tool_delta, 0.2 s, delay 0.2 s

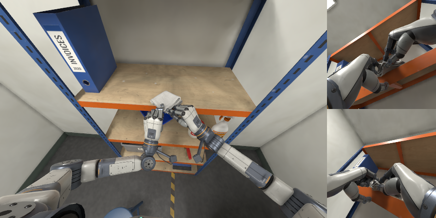R 26 355 309, -78 20 59, -16 -98 12, 0, tips 14 37 125, 16 52 126, 6 45 63, -10 43 56, -22 42 51. L -6 378 333, 24 5 97, 1 100 -5, 28, tips 15 -17 124, 15 -77 125, 6 -43 75, -10 -40 66, -22 -39 60. Camera 1666, 0 74 67, 100 0 0

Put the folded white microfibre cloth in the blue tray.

R502497499t503518493i503481492m500500500r500500500l500499500 L500492500500500500491t500494500i500507500m500500500r500500500l501500500
